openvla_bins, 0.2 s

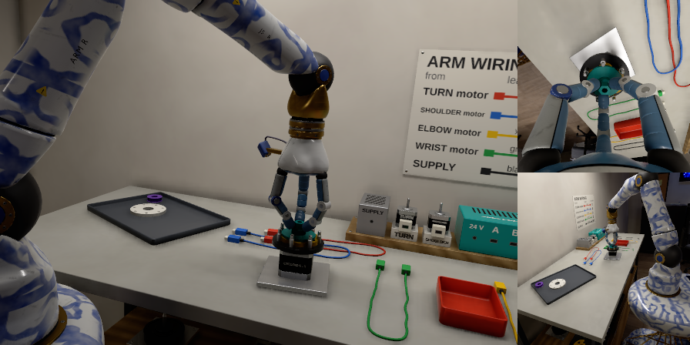R 70 85 751, -6 98 21, 95 -1 33, 18, tips 0 -15 146, 16 9 146, -16 9 146. Base. Camera 346, 6 -98 -21

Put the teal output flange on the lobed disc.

128 127 128 128 128 128 46 128 126 128 129 129 128 127 129 128 128 128 128
